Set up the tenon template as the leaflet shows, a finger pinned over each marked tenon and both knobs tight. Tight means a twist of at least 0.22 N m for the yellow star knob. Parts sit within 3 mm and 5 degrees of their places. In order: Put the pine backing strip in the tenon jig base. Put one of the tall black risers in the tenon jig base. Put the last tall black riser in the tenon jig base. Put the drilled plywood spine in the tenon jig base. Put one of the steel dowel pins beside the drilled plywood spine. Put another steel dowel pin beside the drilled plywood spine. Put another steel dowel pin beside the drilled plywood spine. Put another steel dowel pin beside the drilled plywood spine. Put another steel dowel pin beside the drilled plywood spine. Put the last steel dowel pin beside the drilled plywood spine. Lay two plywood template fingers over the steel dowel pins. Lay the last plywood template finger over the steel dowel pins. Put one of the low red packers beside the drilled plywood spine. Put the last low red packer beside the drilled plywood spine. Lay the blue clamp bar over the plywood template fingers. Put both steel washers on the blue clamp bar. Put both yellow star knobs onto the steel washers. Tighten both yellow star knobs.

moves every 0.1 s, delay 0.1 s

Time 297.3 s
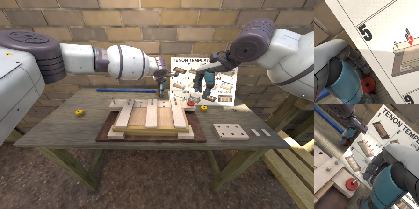C536 R552563361500600500482500598040t521528653i530588654m506588655e646540268 L507600420500600500498500400053t522479653i530405655m506405654e412518332

L500501501
hold
hold
hold
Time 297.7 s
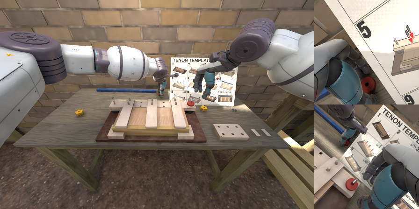C536 R552563361500600500482500598040t521528653i530588654m506588655e646540268 L507600420500600500498500400053t522479653i530405655m506405654e412519332

hold
L500501500
hold
L500502500
hold
L500502500
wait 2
Lt500497500i500504500m500503500
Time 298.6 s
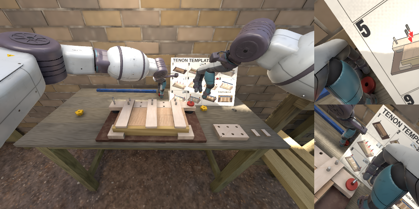C536 R552563361500600500482500598040t521528653i530588654m506588655e646540268 L507601421500600500498500400053t522479653i530405655m506405654e412519332

Lt500494500i500507500m500506500
Lt500491500i500511500m500509500
Lt500489500i500512500m500510500
Lt500496500i500507499m500505500
L500502499t500497500i500505499m500504500
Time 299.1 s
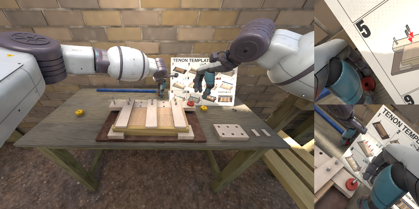C536 R552563361500600500482500598040t521528653i530588654m506588655e646540268 L507600421500600500498500400034t522469653i530415655m506415655e412519332

Lt500494498i500507498m500502499
Lt501484496i500512497m500505498
Lt502476493i499517495m500507497
hold
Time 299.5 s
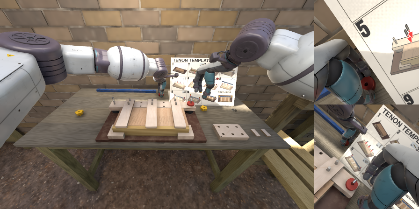C536 R552563361500600500482500598040t521528653i530588654m506588655e646540268 L507601420500600500498500400031t521468653i530417654m506417654e412519332

Li499517496m501508498
Li500516496
L499500500t503479494m501507498
Lt502480495i500514496
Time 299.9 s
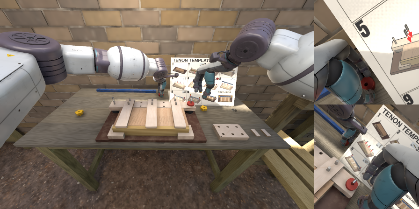C536 R552563361500600500482500598040t521528653i530588654m506588655e646540268 L507600420500600500498500400030t521468653i530418655m506417654e411519332

L500499500t502482496i499513497m500506498
L500498500t502489498i499508498m500504499
L500497500m500503499
L499494500t502490498i500507498
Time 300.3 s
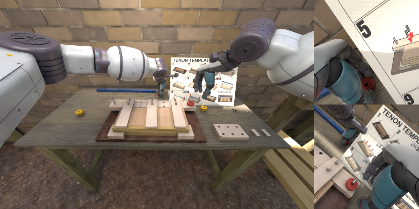C536 R552563361500600500482500598040t521528653i530588654m506588655e646540268 L507600420500600500498500400031t521469653i530418655m506417654e411518332

L499488499i500506498m500502499
L497482497t502490498
L494476495e492486495
L489472493e486483492
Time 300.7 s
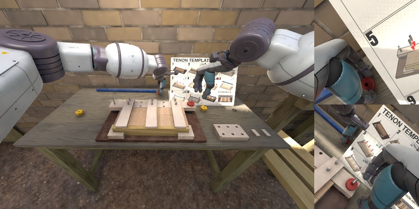C536 R552563361500600500482500598040t521528653i530588654m506588655e646540267 L506595419500600500498500400031t522469653i530418654m506417654e409515330

L482469489500501500500t501488497i499508498m500503499e479482489
L476473485500502500500e471485486
L473475484500503500500t501487497
L472476484499504500500t502485497i500510498m500504499
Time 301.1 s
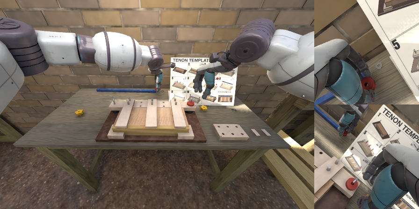C536 R552563361500600500482500598040t521528653i530588654m506588655e646540267 L498583415500600501496501400031t522469653i530418654m505417654e398509325

L470481482499504500500t502483496i500512497m500505498
L470482482499503500500t502482496
L469484482499503500500t502485496i500510497e467493480
L468486481499503500500t502484496i499511497m501504499
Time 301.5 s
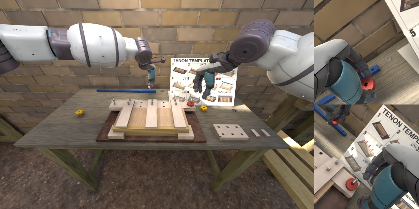C536 R552564361500600500482500598040t521528653i530588654m506588655e646540267 L486575408500600501491501400030t522468653i530418655m505418654e384507318

L468487480
L468489479499501501500
L468491479499501501500i500510498e469500476
L468493477t500496500m500503500e469500475
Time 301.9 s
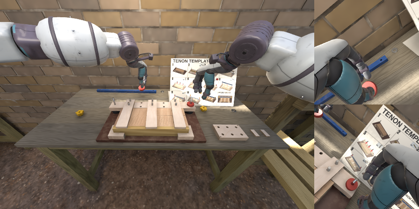C536 R552564361500600500482500598040t521528653i530588654m506588655e646540268 L473570399500600500489500401010t523455650i529428652m506421653e371507308

L469494475t498512504i501491503m500498502
L512500509500500500500
hold
Li500497500
